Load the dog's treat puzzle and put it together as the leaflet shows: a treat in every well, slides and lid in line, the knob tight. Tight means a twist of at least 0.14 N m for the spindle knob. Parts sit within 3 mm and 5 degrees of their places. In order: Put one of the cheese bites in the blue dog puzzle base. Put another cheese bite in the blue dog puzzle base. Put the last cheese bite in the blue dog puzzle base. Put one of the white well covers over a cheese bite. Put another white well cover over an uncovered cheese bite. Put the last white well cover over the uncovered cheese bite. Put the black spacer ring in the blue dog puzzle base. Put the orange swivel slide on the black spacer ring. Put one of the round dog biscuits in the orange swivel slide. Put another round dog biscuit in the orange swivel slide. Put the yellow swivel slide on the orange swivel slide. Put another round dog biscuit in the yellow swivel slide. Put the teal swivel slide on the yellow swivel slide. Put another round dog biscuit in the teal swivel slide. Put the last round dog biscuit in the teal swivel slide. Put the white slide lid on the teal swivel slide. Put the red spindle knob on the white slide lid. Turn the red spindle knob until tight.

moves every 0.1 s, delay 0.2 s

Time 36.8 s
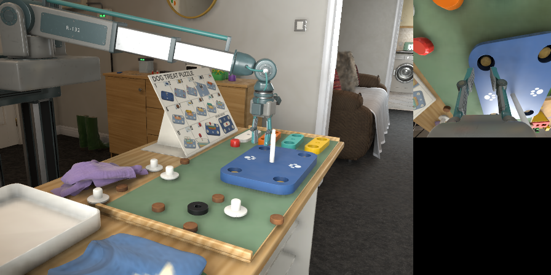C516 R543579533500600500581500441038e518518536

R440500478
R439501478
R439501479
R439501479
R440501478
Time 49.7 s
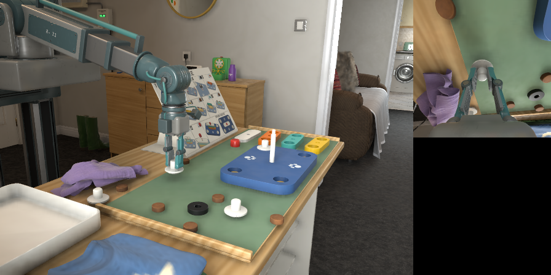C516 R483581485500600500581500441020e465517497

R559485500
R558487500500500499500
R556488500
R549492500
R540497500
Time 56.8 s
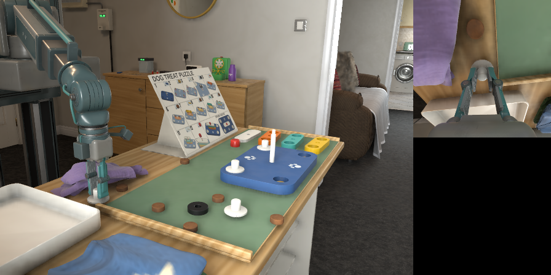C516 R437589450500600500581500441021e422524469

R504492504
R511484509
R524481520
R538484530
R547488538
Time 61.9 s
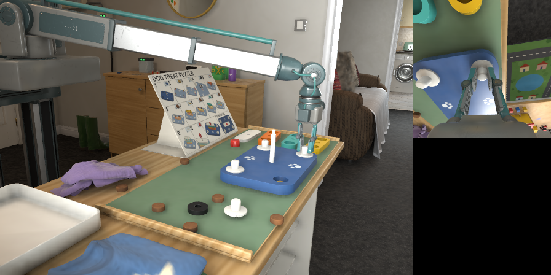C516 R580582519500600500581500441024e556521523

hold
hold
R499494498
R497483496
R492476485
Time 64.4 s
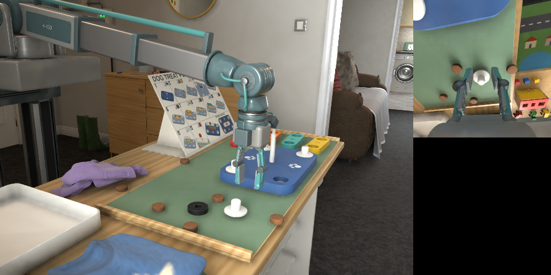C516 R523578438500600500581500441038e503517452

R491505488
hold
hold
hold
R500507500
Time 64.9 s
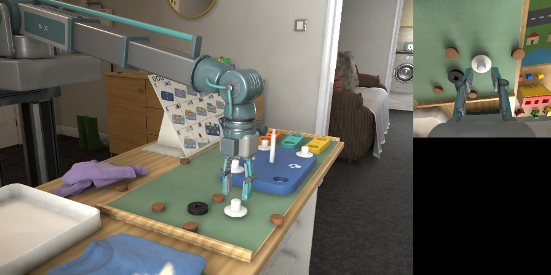C516 R519580432500600500581500441038e499519447

R500514501
R500518501
R500517501
R499513501
R499509500
hold
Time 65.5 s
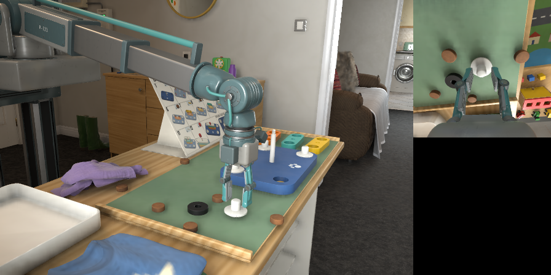C516 R518585433500600500581500441038e499524447

R500502500
hold
hold
R500500500500500500477
hold
hold
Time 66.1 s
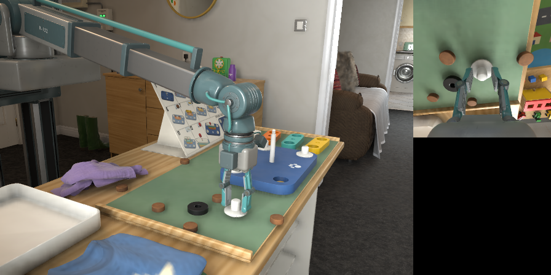C516 R518587433500600500581500441038e499525447

hold
hold
hold
R502495502500500500492
R505486505
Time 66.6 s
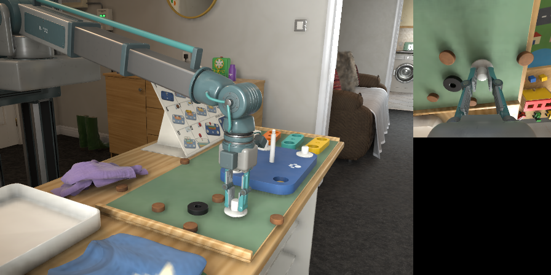C516 R518587433500600500581500441021e499525447

R513478515
R524476528
R533479539
R538483544
R540485545
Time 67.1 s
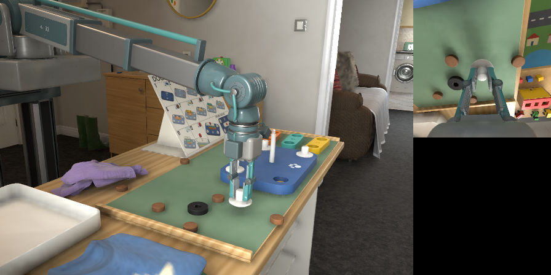C516 R524580438500600500581500441021e505519454

R540485546
R539487545
R538488543
R533492537
R527497530
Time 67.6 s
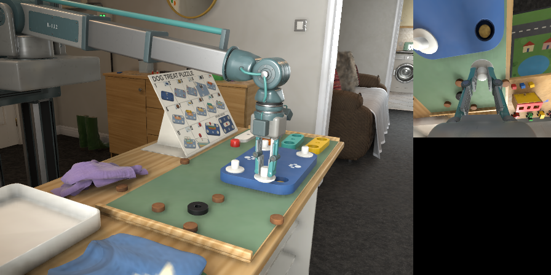C516 R541574457500600499581500441020e520513471

R518501520
hold
hold
hold
hold
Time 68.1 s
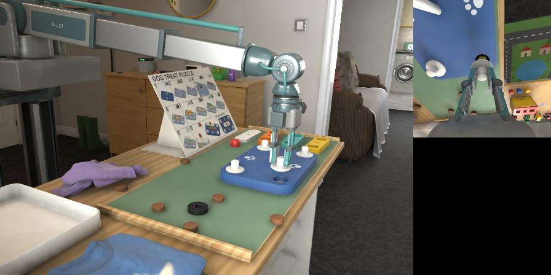C516 R550573467500600500581500441020e527513477

R501508501
R501515502
R502518502
R501517502
R501514501
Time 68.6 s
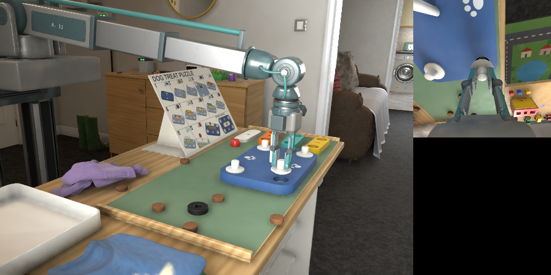C516 R550578468500600500581500441020e528516478

R500511501
R501508500
R501505500
hold
hold
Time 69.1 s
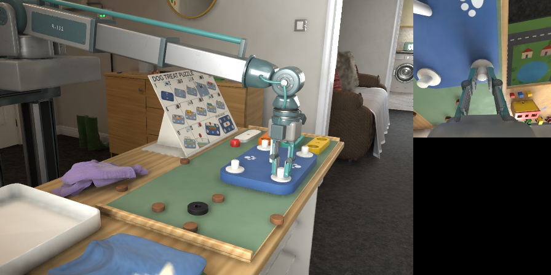C516 R550581468500600500581500441020e528521478

hold
R500501500501500500514
hold
hold
R500500500
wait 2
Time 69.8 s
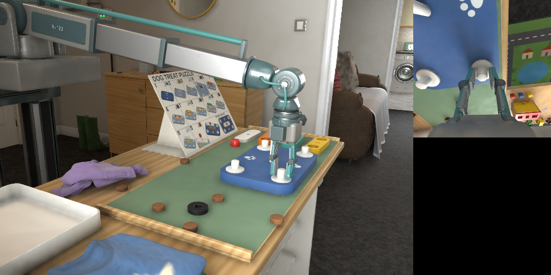C516 R551582468500600500581500441035e528521478

R499494499
R497483498
R486474491500500500528
R470472481
R455481472
R446493467
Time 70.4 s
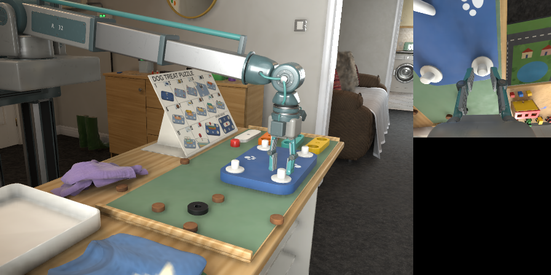C516 R548576466500600500581500441035e524515476

R443503465
R442509464
R441512463
R441514462
R443514464
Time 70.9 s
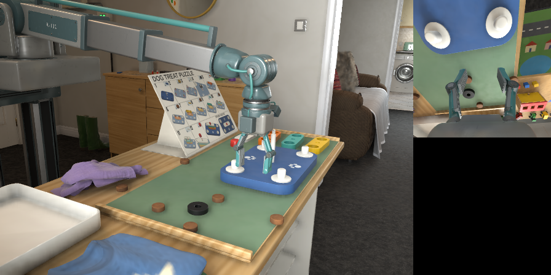C516 R523575451500600501581500441063e502515464

R445513466
R453512472
R463513478
R476512486
R488508493
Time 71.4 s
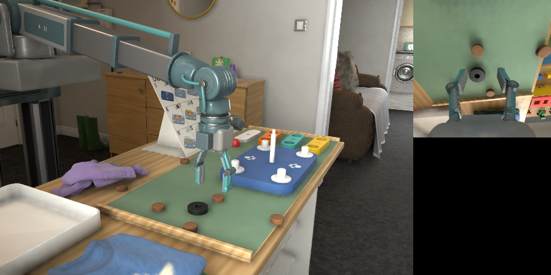C516 R502580439500600501581500441063e482519453

R495503497
hold
hold
hold
R500507499
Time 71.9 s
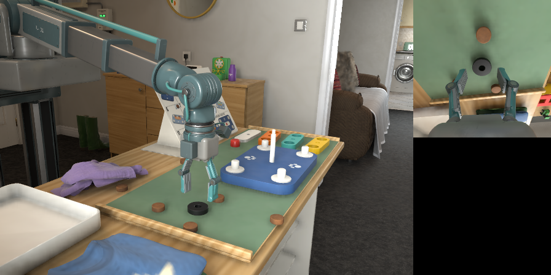C516 R497583436500600501581500441063e479521451

R500513499499500500500
R499518499
R499518500
R499514500
R499508500
hold
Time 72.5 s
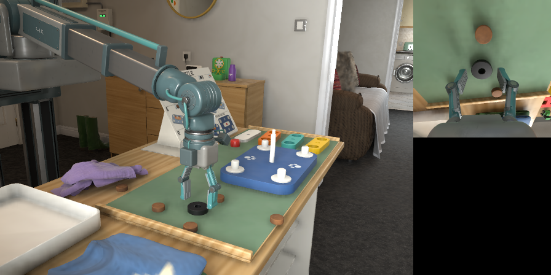C516 R497588436500600500581500441063e479526452

hold
hold
R500501500500500500477
hold
hold
hold
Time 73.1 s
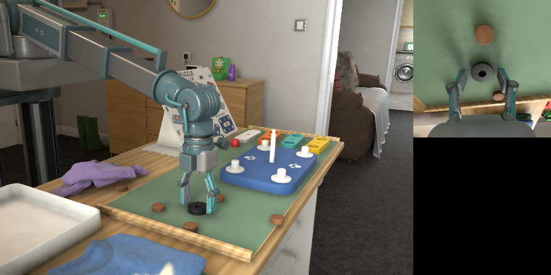C516 R497590436500600500581500441061e479527452

hold
hold
hold
hold
R502494501500500500490
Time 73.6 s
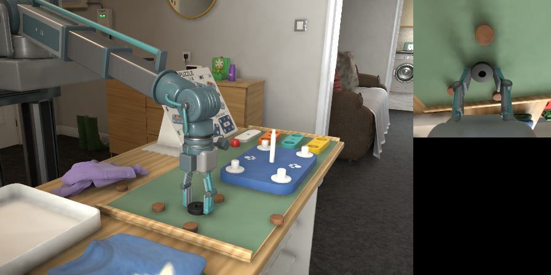C516 R497590436500600500581500441047e479527452

R504485504
R511476514
R521470527
R529470538
R534472544
R536474545
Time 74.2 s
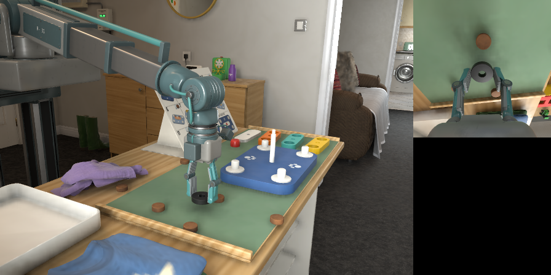C516 R502582441500600500581500441047e484519458

R537475545
R537475545
R537475546
R537475547
R537474547
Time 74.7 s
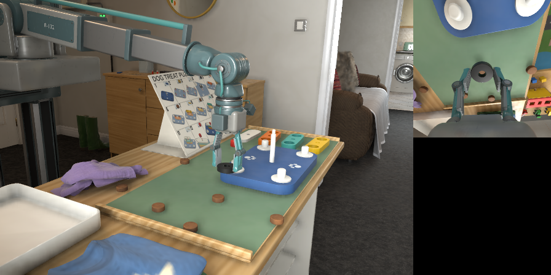C516 R517571460500600499581500441047e498510475

R537475547
R537476547
R537476547
R536476546
R535478545
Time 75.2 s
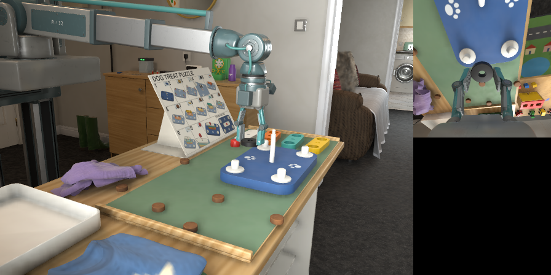C516 R533560480500600499581500441047e512500492

R534482544
R529491539
R523502531
R515507520
R508507510
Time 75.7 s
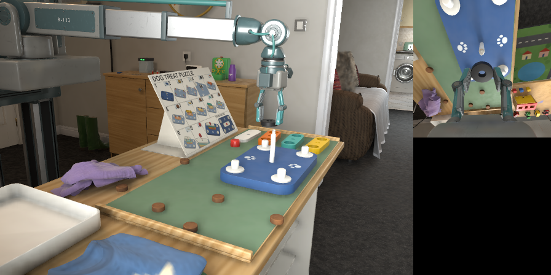C516 R548553498500600499581500441047e525495506

hold
hold
hold
R500504500
R500509500
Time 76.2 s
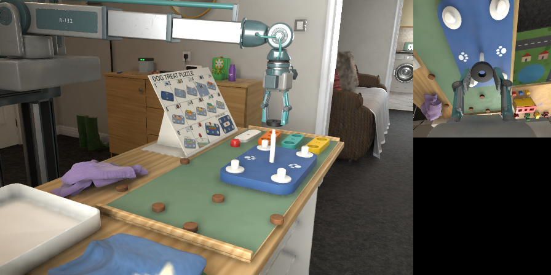C516 R551555501500600500581500441047e527497508

R500512500
R500514500
R500514500
R500515500
R500517501
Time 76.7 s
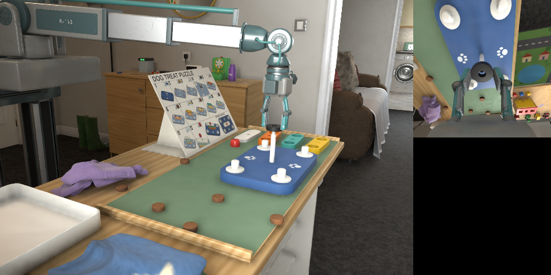C516 R551560501500600500581500441047e527501508

R500522501
R500528501
R501534501
R502538501
R502540501
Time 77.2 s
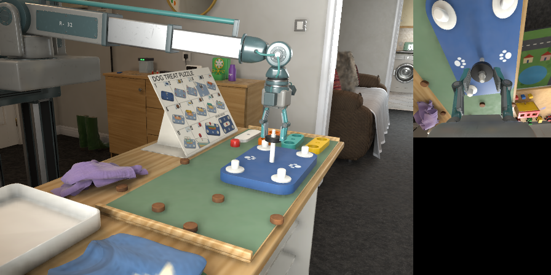C516 R551569502500600500581500441047e527510508

R502532501
R501521501
R501512500
R501508500
hold
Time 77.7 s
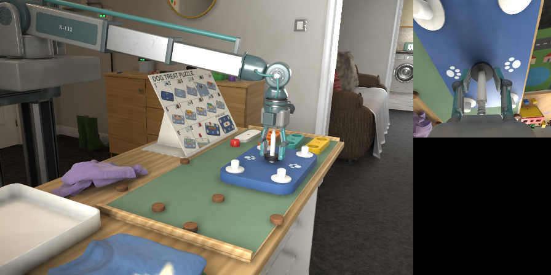C516 R551581502500600499581500441047e527520509

R501503501
hold
hold
hold
R501500501501500500515
R501500501501500500512
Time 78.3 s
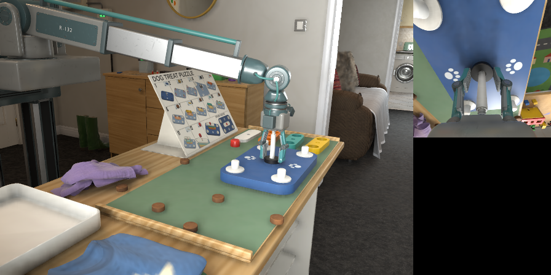C516 R551583502500600499581500441047e527521508

hold
hold
hold
hold
R500493501
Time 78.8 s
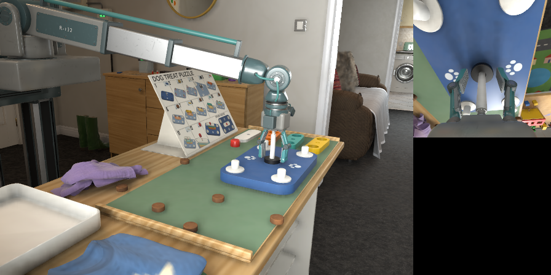C516 R551583502500600500581500441059e527521508

R500482503500499500500
R502473514500498500511
R505471532500497500500
R507478549500497500500
R508488560500496500500
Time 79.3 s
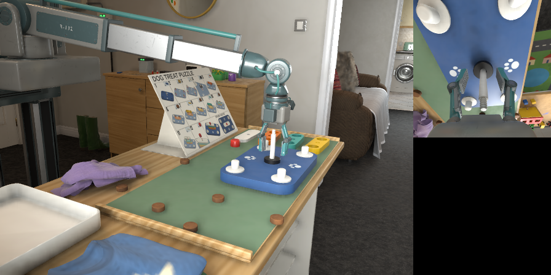C516 R552576506500600500582500442059e528515512

R509497564500496500500
R509503566500496500500
R509506566500496500500
R509507566500495500500
R509508565500495500500
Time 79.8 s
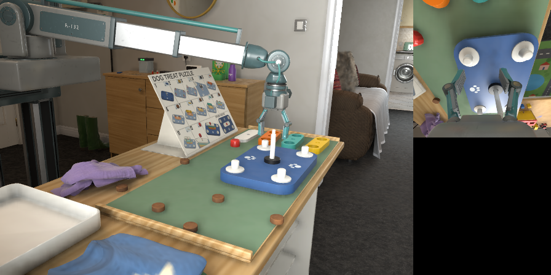C516 R556574533500600500585500447070e531513536

R508509565500496500500
R507510566501496500500
R507511567501496500500
R508511566501496500500
R509510564500496500500
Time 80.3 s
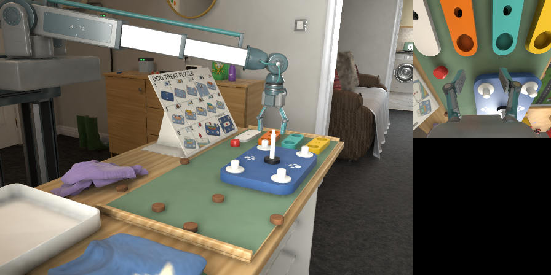C516 R560577560500600500588500453070e535517560

R508510555500496500500
R506512543
R503511527501498500500
R502507514
hold
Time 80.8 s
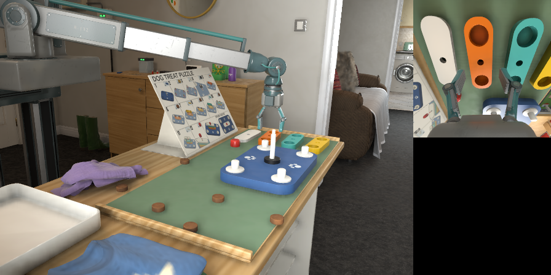C516 R563582583500600500590500457070e539521579

hold
hold
R500506500
R501512500
R500517500
R500516499
